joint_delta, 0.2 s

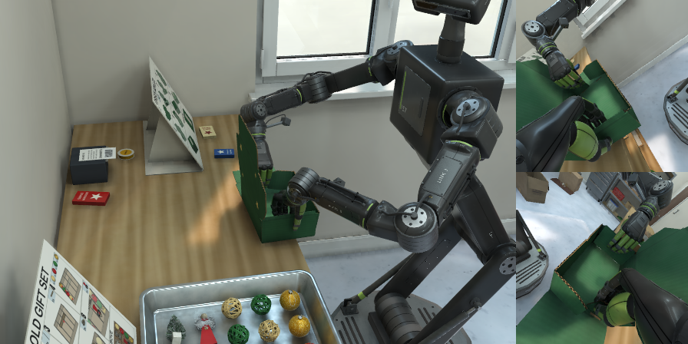R joints 51 38 -58 84 91 -71 -63, 485 -140 851, 4 -1 -100, -6 100 -1, 0, tips 16 38 124, 21 51 125, 4 50 125, -12 47 121, -27 50 108. L joints 52 38 -66 97 84 -61 -40, 440 73 850, 0 -2 -100, -7 100 -2, 24, tips 16 -29 123, 21 -67 125, 4 -68 125, -13 -66 121, -28 -66 109. Torso joints 443. Base. Camera 806 1357 1791, -17 -85 -51, -98 19 2

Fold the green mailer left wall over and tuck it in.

R500500500499500500499501t501528487i497479488m500495498r501496498l500500500 L499499500498500501498485t500493498i500503499m500501500r500500500l500499500 B500500500
